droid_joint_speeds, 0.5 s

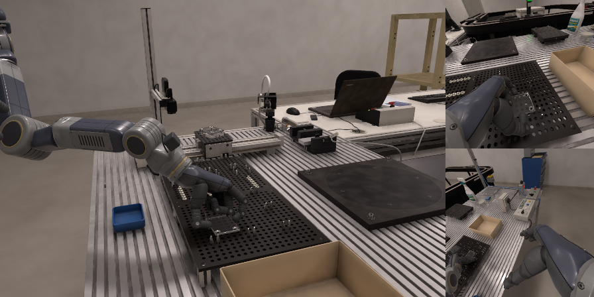R joints -60 77 58 105 -54 -88 25, 553 -75 311, 32 55 -77, 76 -64 -14, 96, tips 15 -12 123, 21 106 124, 4 106 125, -13 107 122, -28 104 102. L joints -18 53 39 44 -39 -45 57, 759 195 46, 40 -32 -86, -63 -78 0, 28, tips 17 -18 107, 16 -77 108, 6 -45 64, -10 -41 58, -22 -41 52. Torso joints 581. Camera 1071 -368 430, -45 83 -32, 88 47 -3

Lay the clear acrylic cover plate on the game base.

[0.00, 0.00, 0.00, 0.00, 0.00, 0.00, 0.00, 0.00, 0.000, 0.000, 0.000, 0.000, 0.000, 0.000, 0.000, 0.000, 0.000, 0.000, 0.000, 0.000, 0.000, 0.000, 0.000, -0.02, 0.05, -0.01, 0.11, 0.03, -0.14, -0.07, 0.87, 0.000, 0.000, 0.000, 0.000, 0.000, 0.000, 0.000, 0.000, 0.000, 0.000, 0.000, 0.000, 0.000, 0.000, 0.000, 0.000]
